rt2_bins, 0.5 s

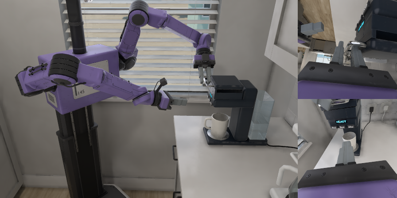R 479 256 232, 45 85 -26, 88 -47 0, 0. L 503 374 312, 52 -49 -70, 69 72 2, 22. Camera 1082 -518 727, -66 61 -44, 68 73 0

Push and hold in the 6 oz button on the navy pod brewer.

0 132 135 127 128 128 128 255 120 136 137 127 129 127 194
